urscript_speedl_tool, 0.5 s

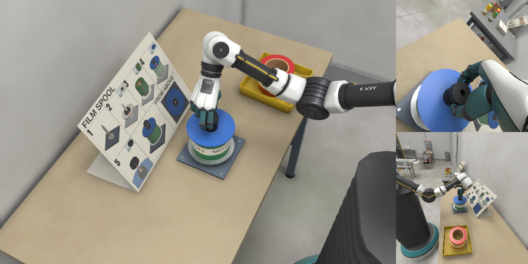R 2 1078 871, 0 100 0, -31 0 -95, 46, tips 15 16 125, 23 78 126, 6 77 126, -10 40 66, -22 39 59. Base. Camera 1251, -3 80 60, 100 3 0

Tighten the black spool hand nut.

speedl(in_tool([0.000, 0.000, 0.000, 0.00, 0.00, 0.00]), a=5)
rq_move(187)
set_thumb([0.006, 0.061, -0.020])
set_index([-0.002, -0.034, -0.008])
set_middle([0.000, -0.032, -0.011])
set_ring([0.000, 0.000, -0.006])
set_little([0.002, 0.002, -0.004])
set_base([0.000, 0.000, 0.000])
